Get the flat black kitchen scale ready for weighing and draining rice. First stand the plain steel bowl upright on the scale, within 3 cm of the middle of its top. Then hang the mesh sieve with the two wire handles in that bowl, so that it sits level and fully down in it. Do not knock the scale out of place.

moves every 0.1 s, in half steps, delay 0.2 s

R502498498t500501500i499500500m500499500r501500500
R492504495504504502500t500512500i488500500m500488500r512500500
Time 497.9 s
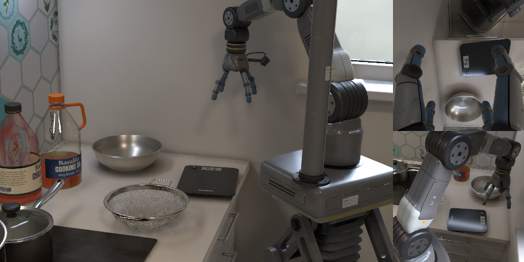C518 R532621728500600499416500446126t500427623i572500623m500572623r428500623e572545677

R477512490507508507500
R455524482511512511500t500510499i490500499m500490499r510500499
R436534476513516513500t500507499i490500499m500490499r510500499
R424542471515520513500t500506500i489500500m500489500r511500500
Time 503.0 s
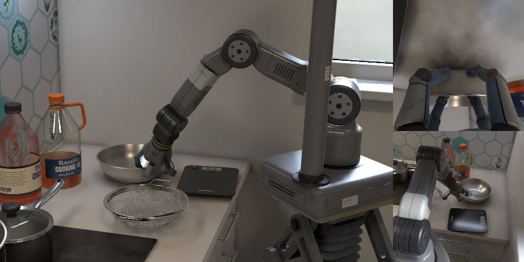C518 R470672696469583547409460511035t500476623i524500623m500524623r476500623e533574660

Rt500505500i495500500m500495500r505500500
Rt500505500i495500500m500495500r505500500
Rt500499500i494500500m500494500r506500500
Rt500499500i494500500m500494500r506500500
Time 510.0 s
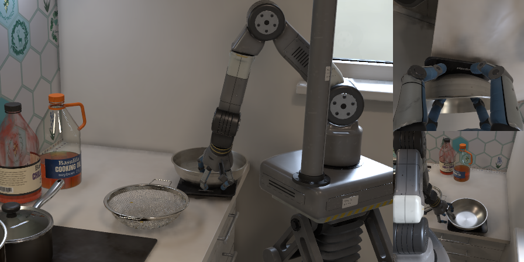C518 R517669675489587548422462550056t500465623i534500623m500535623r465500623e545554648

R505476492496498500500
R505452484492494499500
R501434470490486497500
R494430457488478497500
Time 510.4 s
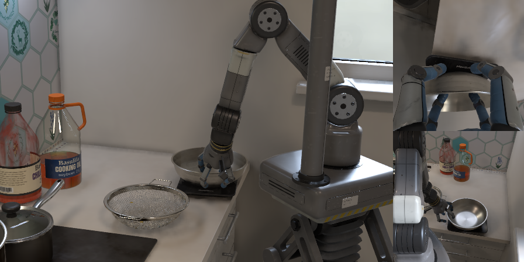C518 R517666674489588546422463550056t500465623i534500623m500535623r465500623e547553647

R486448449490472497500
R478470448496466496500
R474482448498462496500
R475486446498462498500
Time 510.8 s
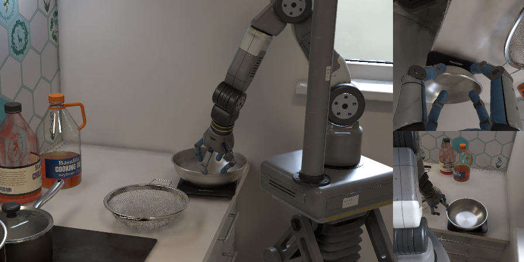C518 R515654664484591537413469538056t500465623i534500623m500535623r465500623e560543646

R477492446498462498500
R479498444498462498500
R479502442498462498500
R479508440498462498500
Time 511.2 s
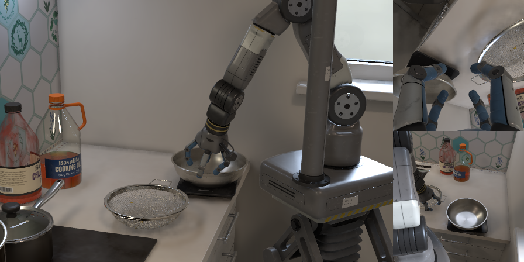C518 R509652652476592531405471512056t500465623i534500623m500535623r465500623e561543642

R479514436498462498500
R482516434498464498500
R483518436498466498500
R487518443500468498500
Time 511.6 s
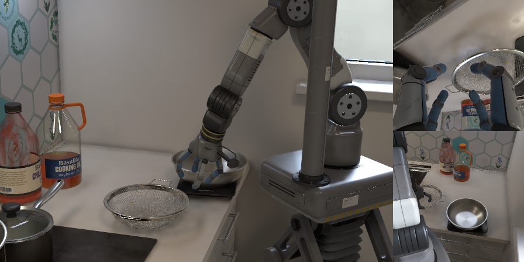C518 R504654638471593523405473485056t500465623i534500623m500535623r465500623e559545637

R490514455500474500500
R493510467498482500500
R497506484
hold
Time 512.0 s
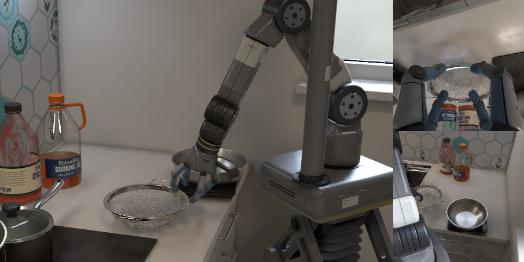C518 R501658626468593516410475465056t500465623i534500623m500535623r465500623e556548632

hold
hold
R498514504500498500500
R492532505
R485546507
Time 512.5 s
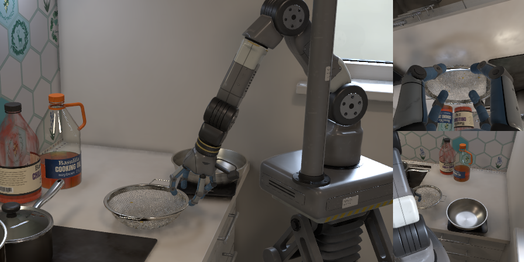C518 R501659625468593515410475464056t500465623i534500623m500535623r465500623e555549631

R485548509
R487540509
R491528507
R498514504
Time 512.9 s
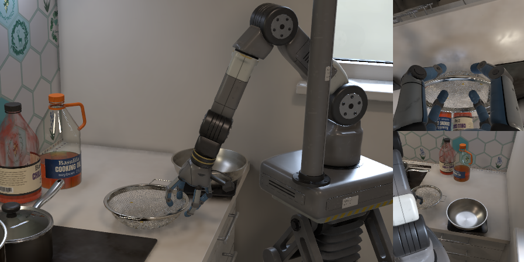C518 R497668626468593515411475463056t500465623i534500623m500535623r465500623e548555630

R500504500
hold
hold
Rt500505500i495500500m500496500r505500500
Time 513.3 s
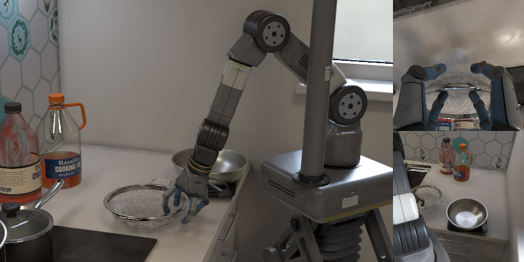C518 R496672627467593515411475463056t500465623i534500623m500535623r465500623e545558630

hold
Rt500505500i495500500m500496500r505500500
Rt500505500i495500500m500496500r505500500
Rt500504500i495500500m500496500r505500500
Rt500505500i495500500m500496500r505500500
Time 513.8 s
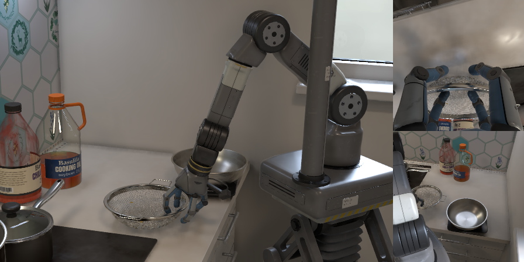C518 R496672627467593515411475463047t500470623i530500623m500531623r470500623e545558630

Rt500504500i495500500m500496500r505500500
Rt500504500i495500500m500496500r505500500
Rt500504500i495500500m500496500r505500500
Rt500504500i495500500m500496500r505500500
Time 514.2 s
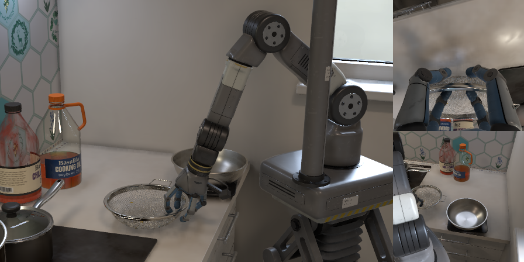C518 R496672627467593515411475463037t500476623i525500623m500527623r475500623e545558630

Rt500504500i495500500m500496500r505500500
Rt500504500i495500500m500496500r505500500
Rt500504500i494500500m500496500r505500500
Rt500504500i494500500m500496500r505500500
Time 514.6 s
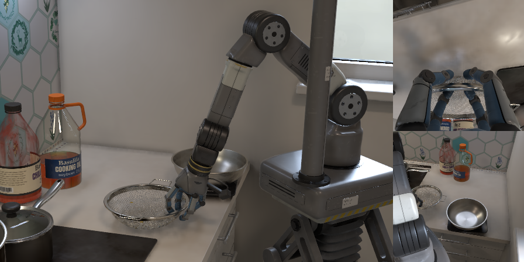C518 R496672627467593515411475463028t500481623i519500623m500522623r481500623e545558630

Rt500505500i494500500m500496500r505500500
Rt500504500i494500499m500496500r506500499
Rt500505500i494500499m500496500r500500499
R504498500t500501500i494500499m500495500
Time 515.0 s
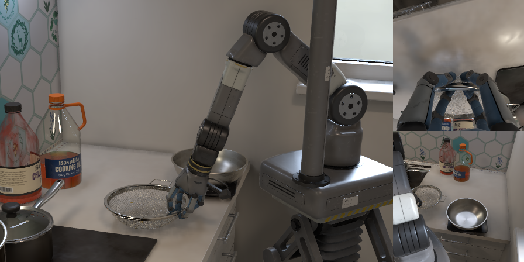C518 R496672627467593515411475463018t500486623i513500624m500518623r486500624e545558630

Rt500499500i495500500m500495500r499500500
Ri495500500m500500499
Rt500507497i493500496m500492496r509500496
Rt500518489i477500482m500476484r524500484
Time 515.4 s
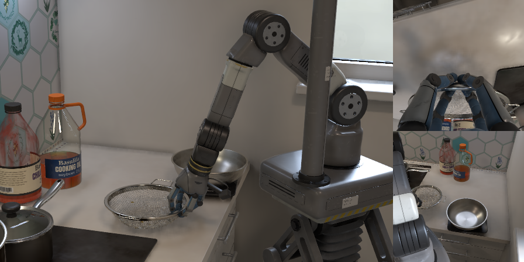C518 R496672627467593515411474463012t500488623i507500623m500514624r486500623e545558630

Rt500526481i467500467m500465471r534500471
R502496500t500525481i467500466m500465470r534500470
R504486500t500523482i468500467r533500471
R504474500500500500500t500522483
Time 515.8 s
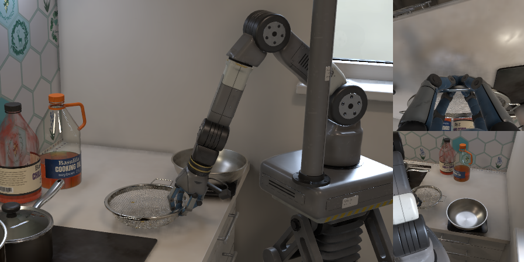C518 R496672627467593515411474463004t500493621i504500622m500511621r490500621e545558630

R504458502502500502500
R504448502r532500472
R502450500502502502500r531500473
R502458500502502504500
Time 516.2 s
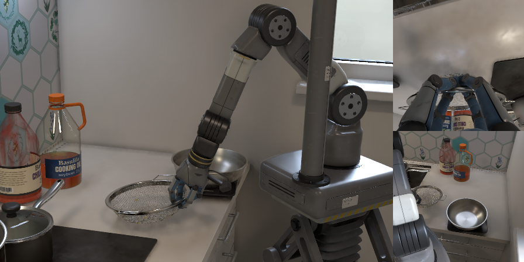C518 R496665627466593516411474463002t500494620i505500622m500510621r491500621e548555630

R502474500m501467470
Rm501467470
Rt500520484m501467470
Rm501467470
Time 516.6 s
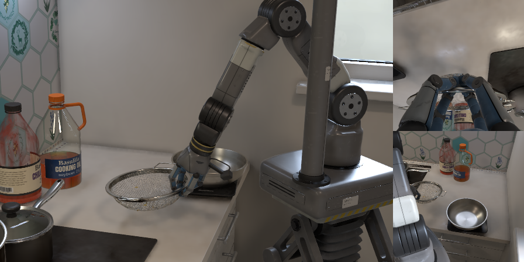C518 R496658627465592517411473464002t500494620i505500622m500510621r491500621e553550632

R502494502m501467470r531501473
R507478513500506502500t501520484i466501466m501467469r531501473
R512460523500516502500t501520484i466501466m502467469r531501473
R517448540500526502500t501520484i466501466m502467469r531501473
R520444550500532502500t501520484i466501466m502467469r531501473
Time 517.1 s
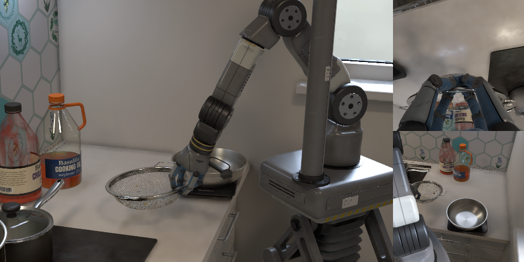C518 R496657628465592517411472465002t500494620i505500622m500510621r491500621e554549633

R521454558500536502500t501520484i466501466m502467469r531501473
R523470562500538502500t501520484i466501466m502467469r531501473
R523482564500538504500t501520485i466501466m502467470r531501474
R524490566500536502500t501520485i466501466m502467470r531501474
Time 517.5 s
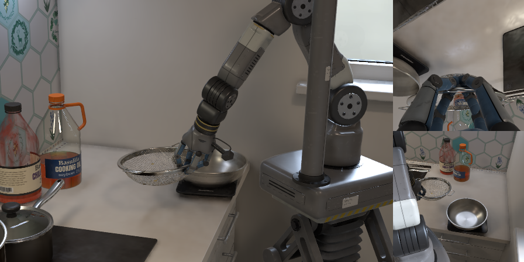C518 R500646638468592524405471486002t500494620i505500622m500510621r491500621e562543638

R527496565500536502500t501520485i466501466m503467470r530501474
R529498563500538502500t501520485i466501466m503467469r530501473
R531498563500538502500t501520485i466501466m503467469r530501474
R533498561502536502500t501520485i466501466m503467469r530501474
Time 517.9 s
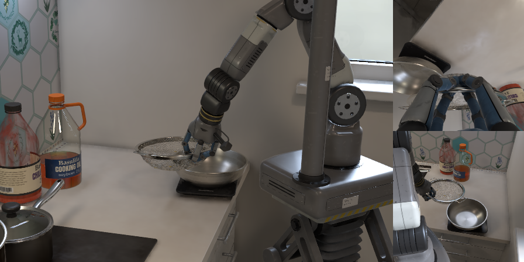C518 R505645653475592531406470513002t500494620i505500622m500510621r491500621e565541642

R533500557502536502500t501520485i466501466m503467469r530501474
R532506553500534502500t501520485i466501465m503467469r530501474
R528516547498530500500t501520485i466501465m503467468r530501474
R523524538494522499500t501520485i466501465m503467468r530501474
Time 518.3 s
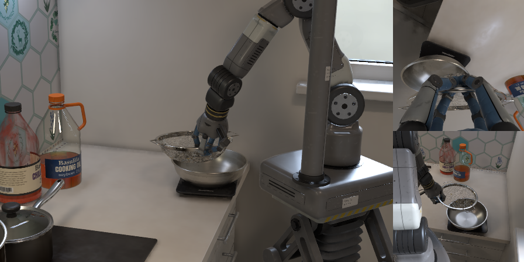C518 R512645666483592536413468538002t500494620i505500622m500510621r491500621e566540646

R516530529492514499500t501520485i466501465m503467468r530501474
R510530521492508497500t502520485i466501465m503466468r530501474
R505518510496504498500t502520485i466501465m503466468r530502475
Rt502519485i465501465m503466468r529502475
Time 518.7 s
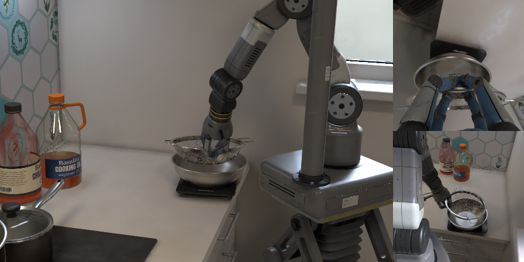C518 R516650675489593535421471554002t500494620i505500622m500510621r491500621e563542651

Rt502519485i465501465m503466468r529502475
Rt502519485i465501464m504466467r529502475
R504498500t502519485i465501464m504466467r529502475
R504508502500502500500t502519486i465501465m504466468r529502476
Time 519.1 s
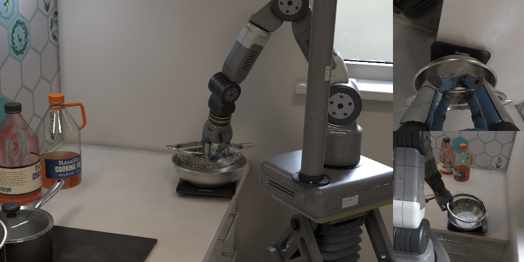C518 R517653676491594533422473556002t500494620i505500622m500510621r491500621e560543652

R502518502t502519486i465501465m504466468r529502476
R502518502500502500500t502519486i465501465m504466468r529502476
R502514500t502519486i465501464m504466467r529502476
R502508500t502519486i465501464m504466467r529502476
